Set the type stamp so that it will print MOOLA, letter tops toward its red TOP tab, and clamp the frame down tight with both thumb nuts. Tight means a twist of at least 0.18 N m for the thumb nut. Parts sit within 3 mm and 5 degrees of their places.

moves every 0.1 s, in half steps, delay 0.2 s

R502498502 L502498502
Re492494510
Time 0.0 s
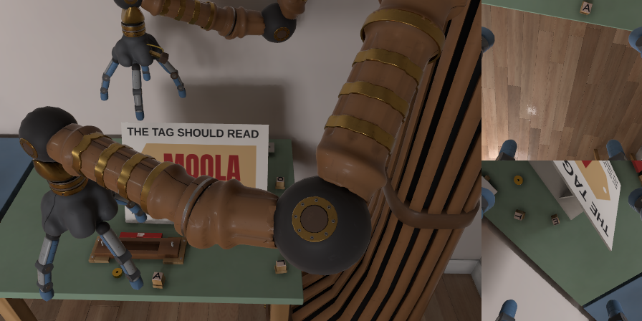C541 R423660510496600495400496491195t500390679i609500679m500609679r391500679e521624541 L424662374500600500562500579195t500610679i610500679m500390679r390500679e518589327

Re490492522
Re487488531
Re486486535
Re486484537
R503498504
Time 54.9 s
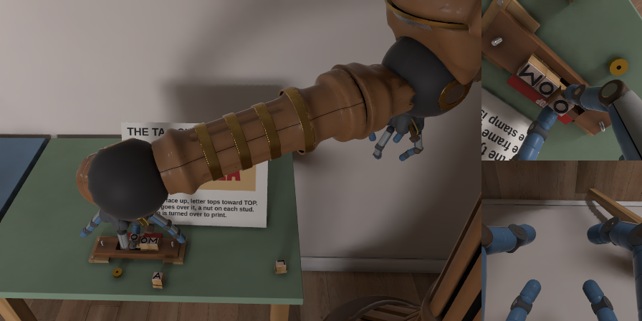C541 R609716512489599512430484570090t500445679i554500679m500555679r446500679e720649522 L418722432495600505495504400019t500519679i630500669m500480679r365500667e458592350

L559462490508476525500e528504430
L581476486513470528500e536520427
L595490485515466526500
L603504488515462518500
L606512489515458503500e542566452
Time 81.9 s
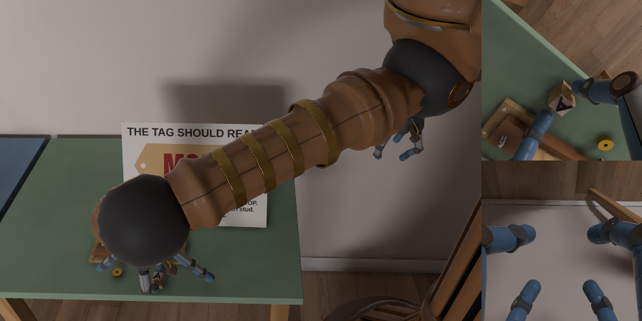C541 R609716512489599512430484570090t500445679i554500679m500555679r446500679e720649522 L437732406500600500489500401040t500530679i640500663m500470678r354500657e466593332

hold
Lt500495500m500504500
Lt500495500m500504500
Lt500495500m500504500
Lt500495500m500504500
Lt500495500m500505500
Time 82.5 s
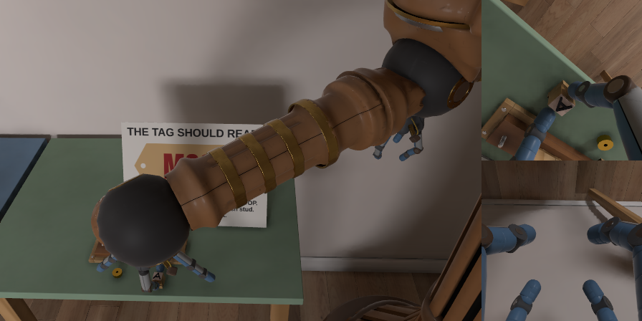C541 R609716512489599512430484570090t500445679i554500679m500555679r446500679e720649522 L437732406500600500489500401027t500522679i640500663m500475679r354500657e466593332

Lt500495500m500505500
Lt500499500m500502500
Lt500497498i505500496m500504498r502500502
L502486500500500502500i502500498m500505496r507500506
L502466502t500494498i499500500m500507497
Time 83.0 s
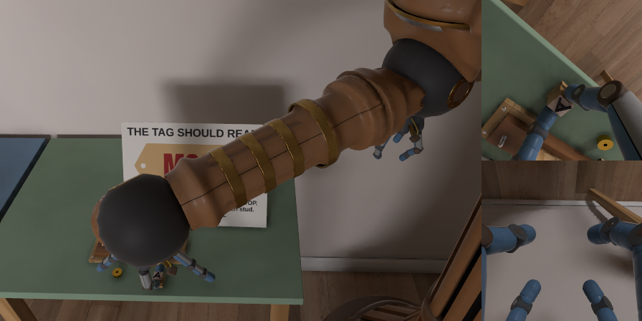C541 R609716512489599512430484570090t500445679i554500679m500555679r446500679e720649522 L437732406500600500489500401021t500519680i640500663m500478679r354500658e466593332

L494448509502500514500t500495498i497500502r508500506
L480442522508498533500i499500501m500506498r507500505
L462442537512496543500i502500499r507500505
L445448554511496539500r506500504
L428462566510496523500
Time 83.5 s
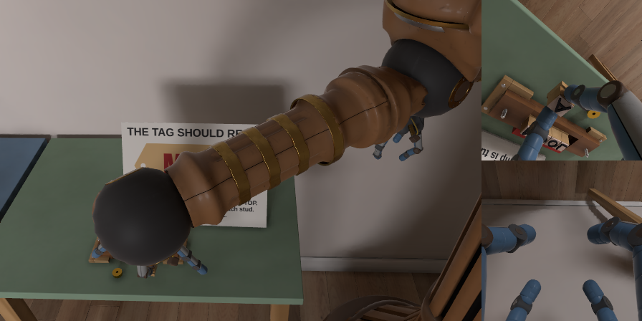C541 R609716512489599512430484570090t500445679i554500679m500555679r446500679e720649522 L431719411479598505490503401020t500518679i636500666m500478679r365500666e469587327

L417478572510496498500
L422490563510498478500i499500500r502500501e468504560
L439498547512500467500e485534539
L457506532516500465500i498500501e500572522
L475516519515500471500i495500504e507584517
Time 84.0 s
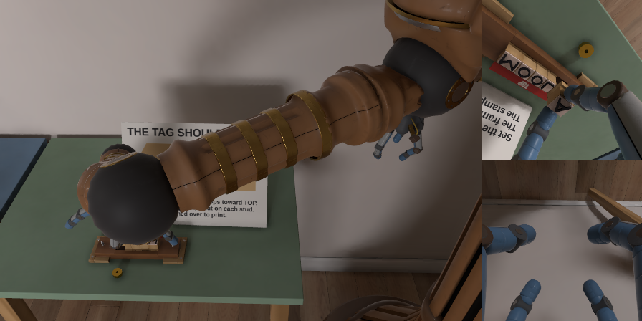C541 R609716512489599512430484570090t500445679i554500679m500555679r446500679e720649522 L411714428485598513494512401020t500518679i636500666m500478679r370500669e463592339

L488524510511500482500e505564519
L497516507505500493500e501532516
Li499500500
L502498500i502500498
hold
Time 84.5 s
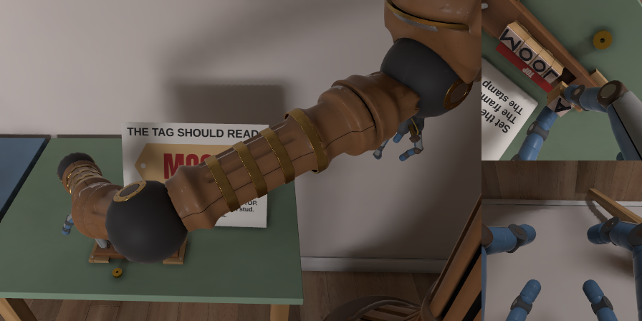C541 R609716512489599512430484570090t500445679i554500679m500555679r446500679e720649522 L407718432501598521496521402020t500518679i631500669m500478679r370500669e464605342

L504500497i499500501
L504510497498500498500
L504522497495500497500
L502526502493498497500
L504522501494498499500i501500499
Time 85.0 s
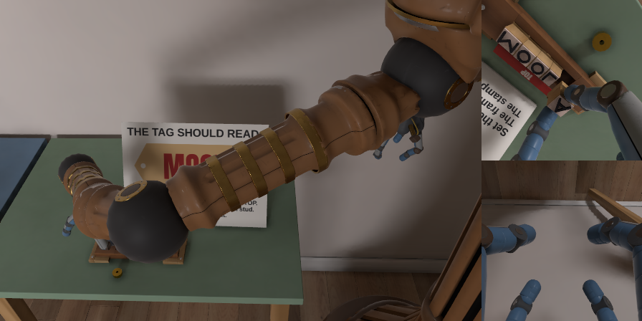C541 R609716512489599512430484570090t500445679i554500679m500555679r446500679e720649522 L407721431502598520496520402020t500518679i631500669m500478679r370500669e464606344

L506510501496500501500
L508502501496500503500
L508502501i499500500
L504504499498500500500
L502504498496500499500
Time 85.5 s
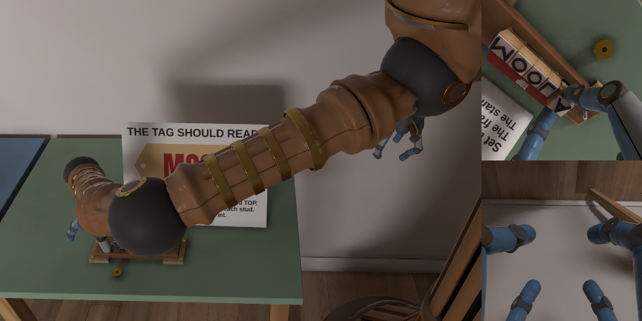C541 R609716512489599512430484570090t500445679i554500679m500555679r446500679e720649522 L408725432502599516497516401020t500518679i631500669m500478679r370500669e463608346

L501500496494500501500
L502498500488500502500
L503500506484500501500
L503504508484500501500e480488548
L503506508486500500500
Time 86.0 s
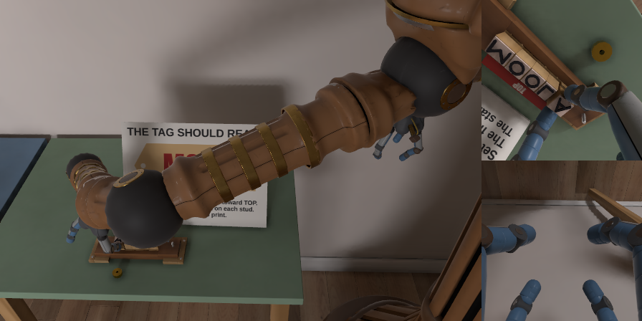C541 R609716512489599512430484570090t500445679i554500679m500555679r446500679e720649522 L408726432502600507497507400020t500518679i630500669m500478679r370500669e461606352

L503508504
L502508502
hold
L504498499
hold
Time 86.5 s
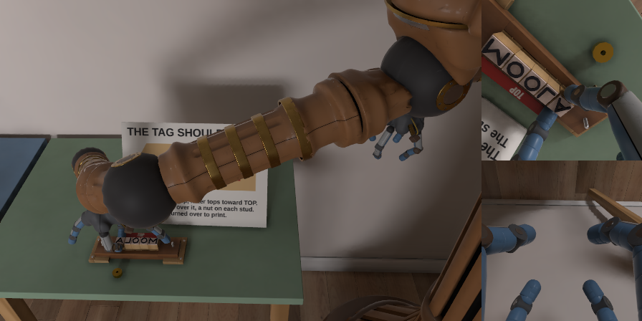C541 R609716512489599512430484570090t500445679i554500679m500555679r446500679e720649522 L408729432502600501497501400020t500518679i630500669m500478679r370500669e459606357

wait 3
Lt500498499m500504498
Lt500499500m500501500
Lt500501500m500499500
Lt500502500m500498500
Lt500503500m500497500
Lt500503500m500497500
Lt500509500i507500496m500492500r493500496
Lt500509499i511500492m500494499r489500493
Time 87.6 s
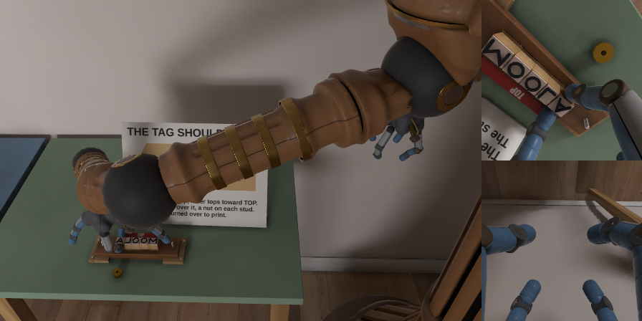C541 R609716512489599512430484570090t500445679i554500679m500555679r446500679e720649522 L408729432502600501497501400025t500521680i630500669m500476679r370500669e459606357

Li512500491r488500492
Li509500493m500499500r491500493
Li506500495r495500495
Li503500497r497500497
L502492500r497500497
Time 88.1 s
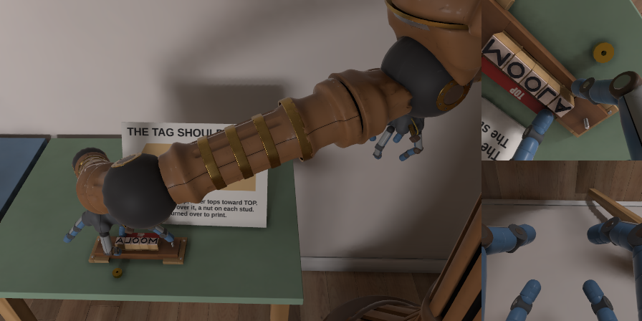C541 R609716512489599512430484570090t500445679i554500679m500555679r446500679e720649522 L408729432502600501497501400040t500530679i644500660m500470679r357500660e459606357

L502482500i502500499
L502468500
L504454499r495500496
L504454499e497472492
L504464499r497500497e496476499
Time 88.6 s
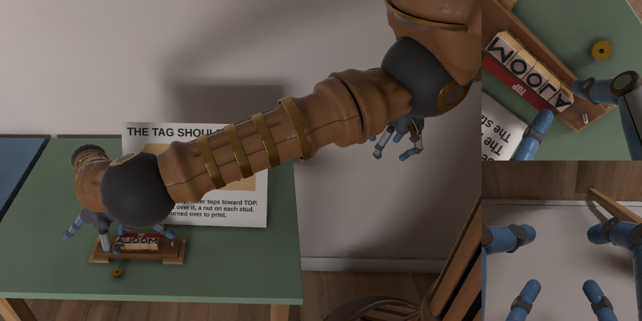C541 R609716512489599512430484570090t500445679i554500679m500555679r446500679e720649522 L408724432502600501497501400040t500530679i646500657m500470679r357500660e458602355

L502478500
L502490500
L502496500
hold
hold
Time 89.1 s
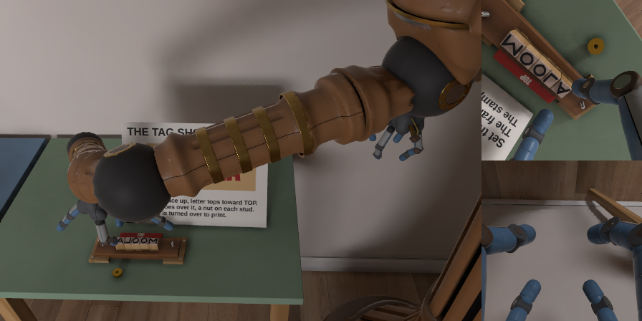C541 R609716512489599512430484570090t500445679i554500679m500555679r446500679e720649522 L408718432502600501497501400040t500530679i646500657m500470679r354500657e458599354

hold
hold
L502496502
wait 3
Lt500504502i498500502m500496501r502500502
L504496499t500523507i490500508m500477506r510500508
Lt500548508i477500516m500448507r523500516
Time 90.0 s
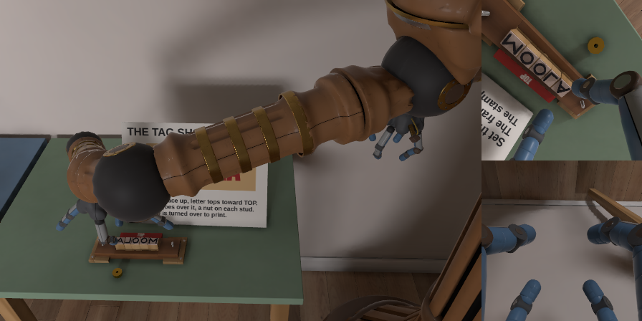C541 R609716512489599512430484570090t500445679i554500679m500555679r446500679e720649522 L408717432502600501497501400041t500531679i646500658m500470679r354500657e458599354

Lt500560502i470500518m500431500r531500518
Lt500553495i473500514m500440494r528500514
Lt500536492r517500508
Lt500519494
Lt500510497
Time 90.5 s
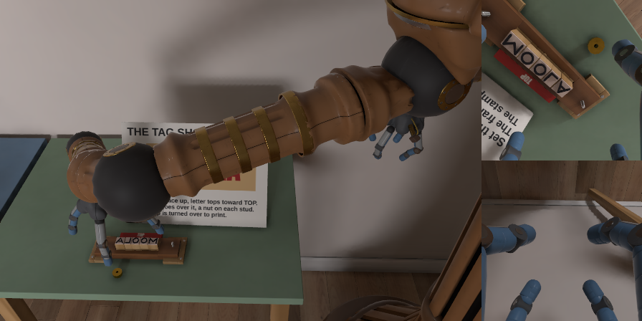C541 R609716512489599512430484570090t500445679i554500679m500555679r446500679e720649522 L408717432502600501497501400187t500602682i613500678m500395681r388500678e458599354

Lt500504499
Lt500501500
Lt500498500
L509488505500502502500t500492500i494500500m500505500r506500500
L519470517503506506500t500487500i488500500m500511500r511500500
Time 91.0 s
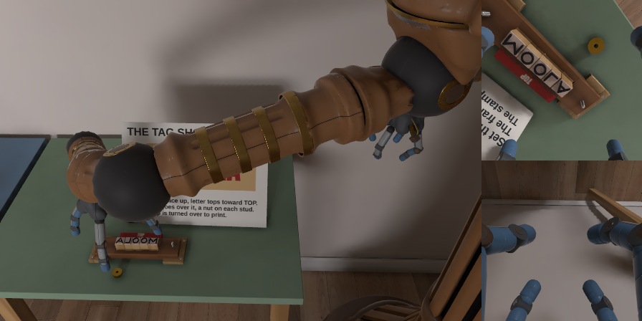C541 R609716512489599512430484570090t500445679i554500679m500555679r446500679e720649522 L408717432502600501497501400195t500610679i610500679m500391679r390500679e458599354

L528450530506510509500t500488500i488500500m500511500r511500500
L540432540506512511500t500491500i489500500m500510500r511500500e496456491
L547420549506516513500t500494500i489500500m500510500r511500500e496446491
L553412556508518513500t500495500i489500500m500510500r511500500e495444497
L556408561508518511500t500495500i489500500m500510500r511500500
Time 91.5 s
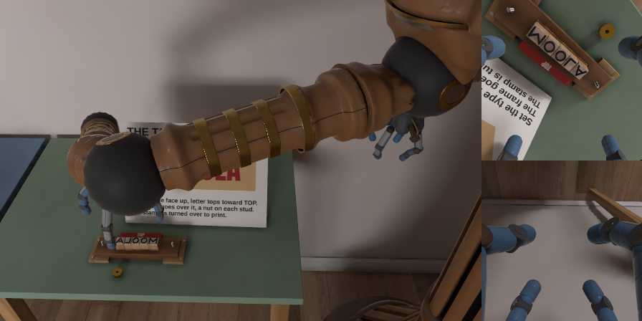C541 R609716512489599512430484570090t500445679i554500679m500555679r446500679e720649522 L416703442493600506487505401170t500595679i594500679m500405679r406500679e458588350

L556406563506518509500t500494500i488500500m500510500r511500500
L556410565503518508500t500493500i488500500m500510500r511500500
L557414569503518508500t500492500i488500500m500510500r511500500e490448536
L558418573503518506500t500491500i488500500m500511500r511500500e489452543
L558424577503518504500t500491500i488500500m500511500r511500500e489462551
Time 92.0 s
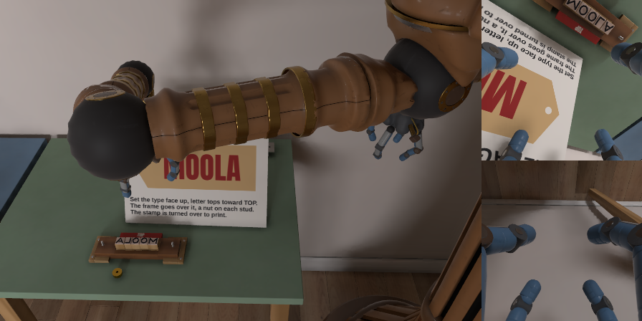C541 R609716512489599512430484570090t500445679i554500679m500555679r446500679e720650522 L432675462484598513467507406142t500584679i575500679m500422679r424500679e456573354

L559434581500516502500t500491500i488500500m500511500r512500500e487468565
L560444587498516502500t500491500i488500500m500512500r512500500e486474584
L561458595496518503500t500491500i495500500m500512500r510500500e487484598
L563472601496518501500t500489500i495500500m500505500r505500500e491488607
L563490603494516501500t500488500m500505500r503500500e494500617
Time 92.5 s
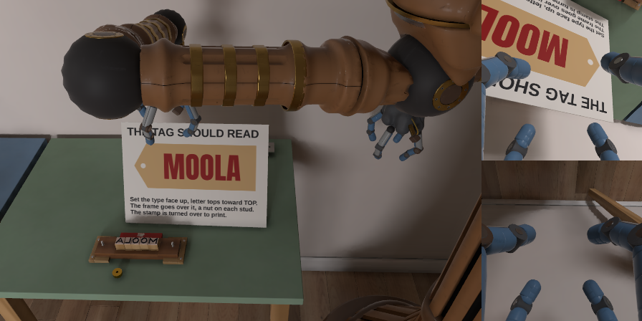C541 R609716512489599512430484570090t500445679i554500679m500555679r446500679e720649522 L447661484483597515453505412115t500571679i560500679m500437679r439500679e453564373

L564508600494516501500t500499499m500503499r503500499e499516622
L563530594494516499500t500498500i493500499m500508499r507500499e505526619
L562550587494514499500t500497500i499500500m500502500r501500500e510540612
L560566577496514499500t500497500i498500500m500502500r502500500e515552605
L557582567495512497500t500495499i497500499m500503499r503500499e519558596
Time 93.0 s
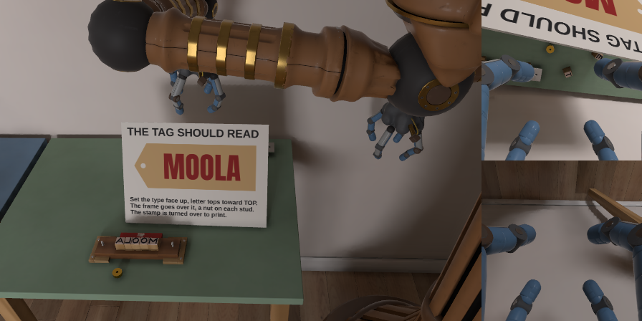C541 R609716512489599512430484570090t500445679i554500679m500555679r446500679e720649522 L464666512486598510441500420098t500563679i555500679m500445679r445500679e453568406

L555590559493512495500t500497500i502500500m500498500r498500500e524562589
L552596552493510495500e529572584
L549600546495508495500e531572574
L548600542495508495500e537572571
L545602535495508493500e539576562
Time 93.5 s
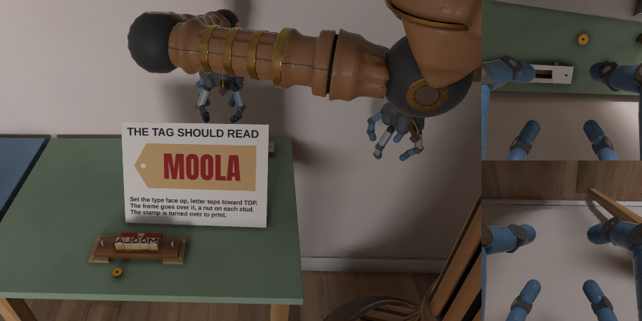C541 R610716512489599512430484570090t500445679i554500679m500555679r446500679e720649522 L480695530492600504432497427095t500558679i557500679m500443679r443500679e460586431

L542600529497508492500e540574552
L535590524499506494500e538566542
L527574517499504494500e534558533
L521556513501502496500e527544524
L516540509502502498500
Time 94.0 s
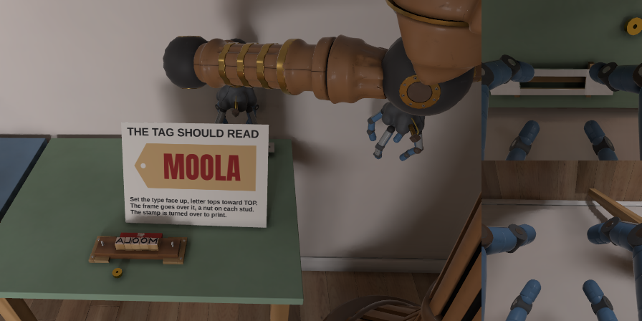C541 R610716512489599512430484570090t500445679i554500679m500555679r446500679e720649522 L490720538499600499427499431095t500558679i557500679m500442679r443500679e471604445

L509522503
L504508499502500500500
hold
hold
hold
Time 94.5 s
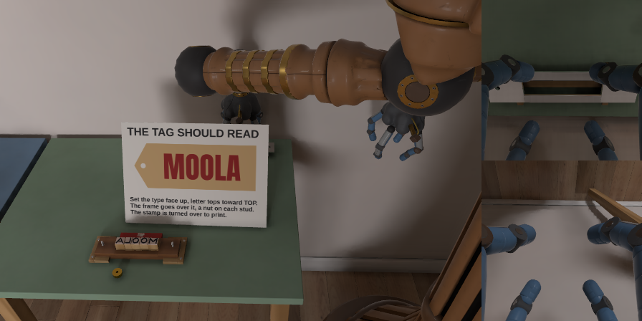C541 R610716512488599512430484570090t500445679i554500679m500555679r446500679e720649522 L492724539500600500427500432095t500558679i557500679m500442679r443500679e474608447

hold
L497498496
hold
hold
L499498496
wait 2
L502516498
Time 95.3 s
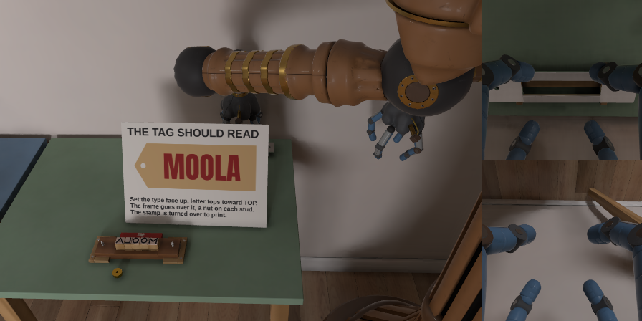C541 R610716512488599512430484570090t500445679i554500679m500555679r446500679e720649522 L492724539500600500427500432095t500558679i557500679m500442679r443500679e473608446

L502534498
L502540498
L500534498
L499528496e514518510
L499520496e510510508
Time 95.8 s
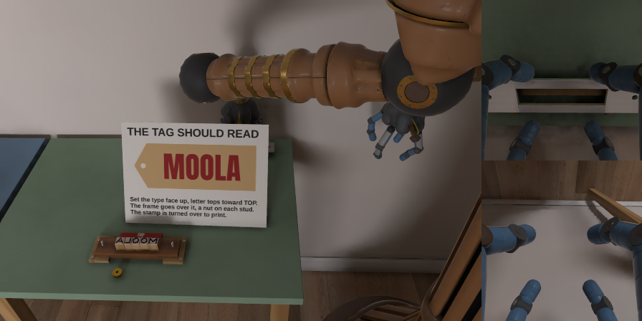C541 R610716512488599512430484570090t500445679i554500679m500555679r446500679e720649522 L492733539500600500427500432095t500558679i557500679m500442679r443500679e476614447

L499510496
L499506496
hold
hold
hold
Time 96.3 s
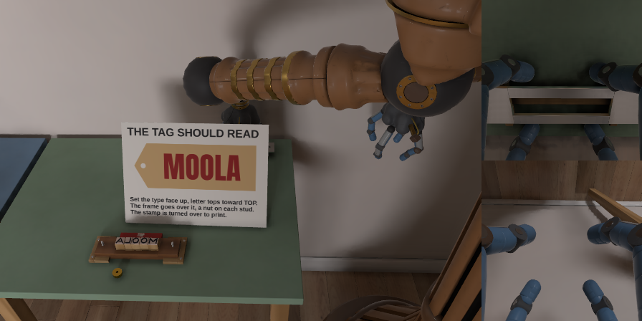C541 R610716512488599512430484570090t500445679i554500679m500555679r446500679e720649522 L492736539500600500427500432095t500558679i557500679m500443679r443500679e477615448

hold
L502494498
L502488498i501500500
hold
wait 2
Lt500495500i495500500m500505500r505500500
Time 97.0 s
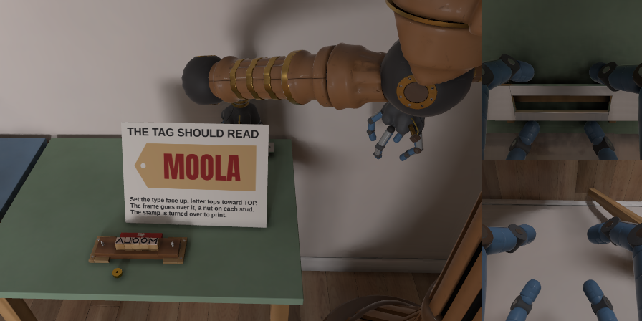C541 R610716512488599512430484570090t500445679i554500679m500555679r446500679e720649522 L492735539500600500427500432095t500558679i558500679m500442679r443500679e477615448

hold
Lt500495500m500505500
Lt500495500i495500500m500505500r505500500
Lt500495500i495500500m500505500r505500500
Lt500495500m500505500r505500500
Lt500495500i495500500m500505500r505500500
Lt500500499i495500500m500501500r499500500
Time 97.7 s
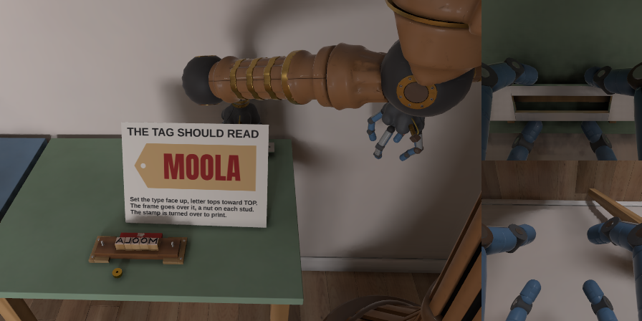C541 R610716512488599512430484570090t500445679i554500679m500555679r446500679e720649522 L492735539500600500427500432079t500549679i550500679m500450679r450500679e477615448

Lt500499500i499500500m500501500r501500500
Lt500495498i495500498m501507498r507500498
L500494498t500490498i490499497m501513496r514500496
L500490498t500488496i486499495m501516494r517501494
L499480496i486498496m501514496
L499470496t500491497r514504496
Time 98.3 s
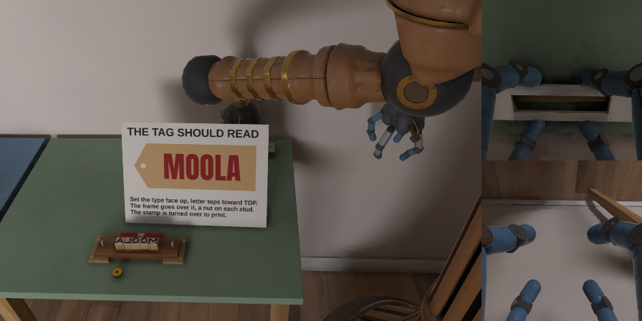C541 R610716512488599512430484570090t500445679i554500679m500555679r446500679e720649522 L492734539500600500427500432071t500546678i547501678m499455678r453498678e476614448

L491454495i487497496r513505496
L482436489498502502500m503512496e483462495
L471418483499504504500i488496496r514506496e473444486
L468404477501504504500e467440475
L464396470503502504500e463436464
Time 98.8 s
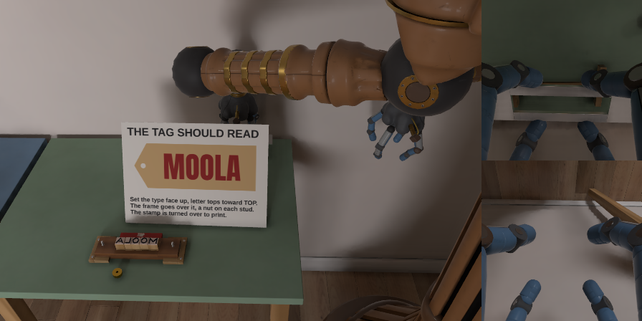C541 R610716512488599512430484570090t500445679i554500679m500555679r446500679e720649522 L487717537497600500426498433070t500545678i546502678m498455678r454498678e471604444

L463392462505500505500e461432452
L461392454505500505500i488495496m505511496r514507495e461430440
L458392448507500503500e464432433
Re496502503 L457394443507498503500e466434423
Re497506505 L456398437506498501500e471438416
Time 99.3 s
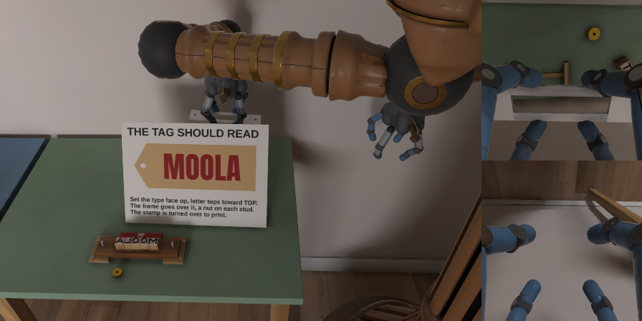C541 R610716512488599512430484570090t500445679i554500679m500555679r446500679e720648522 L477690527493600506425498434070t500545678i546502678m498455678r454498678e459584427

L456404433506498499500i488494496r514508496e476440411
L452408425506498499500
L450422415506500499500
L447440406506502499500m506511496r514509495e490468386
L445464396506502499500e497474379
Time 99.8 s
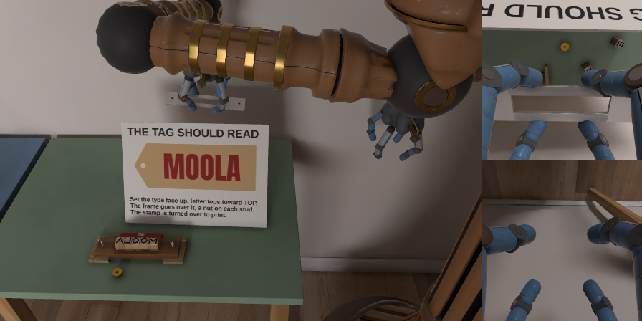C541 R610716512488599512430484570090t500445679i554500679m500555679r446500679e720649522 L464664507491599513426502432070t500545678i546501678m498455678r453499678e452568399

L444490390506504501500e503492380
L444516392504504501500e508510383
L445536398504504501500i488493496m507511497e512524396
L449556405502502502500e514532408
L450570415502500502500e515542422
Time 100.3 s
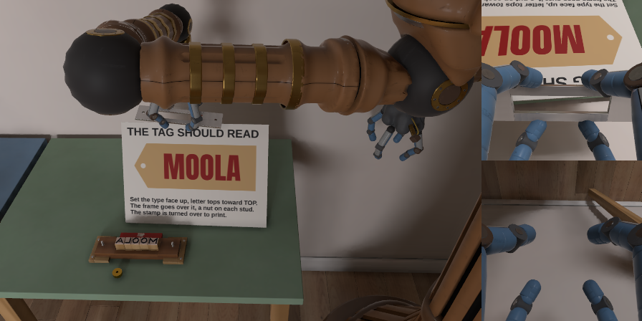C541 R609716512488599512430484570090t500445679i554500679m500555679r446500679e720649522 L448664478491598519424505435070t500546678i546501678m498456678r453499678e454567365

L452580423504498501500e515550436
L455586427e516554440
L455590431504498499500e518560450
L456592433506498497500i488493496m508511496e519558456
L458592434505498493500
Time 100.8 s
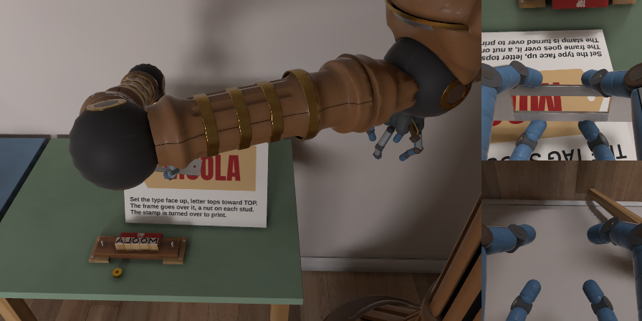C541 R609716512489599512430484570090t500445679i554500679m500555679r446500679e720649522 L434688457491597522424508435071t500546678i546501678m498455678r453499678e459581346

L456594437505498491500
L459588442507498493500
L467576449505498493500e518558485
L473558460503498493500i488492496m509511497e511544496
L481542471503498495500e509532496
